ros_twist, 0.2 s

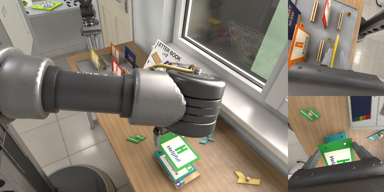R 514 -175 107, 0 0 -100, 98 18 0, 101. L 353 573 141, -2 -45 -89, -98 -16 10, 26. Base. Camera 271 -577 730, 25 70 -67, 94 -33 0

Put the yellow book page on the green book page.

right_twist: {linear: {x: 0.000, y: 0.001, z: -0.003}, angular: {x: 0.00, y: 0.00, z: 0.00}}
right_gripper: {position: 0.091}
left_twist: {linear: {x: 0.002, y: 0.001, z: -0.004}, angular: {x: 0.00, y: 0.00, z: 0.00}}
left_gripper: {position: 0.026}
cmd_vel: {linear: {x: 0.000, y: 0.000}, angular: {z: 0.00}}
